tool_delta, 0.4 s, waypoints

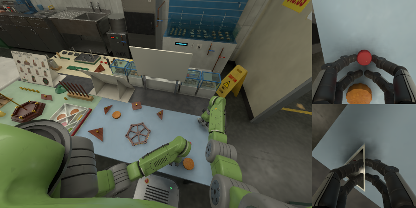R 368 775 406, 0 100 0, -84 0 -54, 0, tips 19 -5 145, 18 7 145, -18 7 145, -18 -6 146. L 118 793 160, 0 100 0, 24 0 97, 27, tips 19 21 147, 18 -21 146, -18 -9 143, -18 8 142. Base. Camera 1658, 0 79 61, 100 0 0

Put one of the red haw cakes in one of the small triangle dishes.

R500500496500500500501t500529480i500460469m500460468r500541468 L500500498500500500486t500497499i500503499m500491503r500509503 B500500500
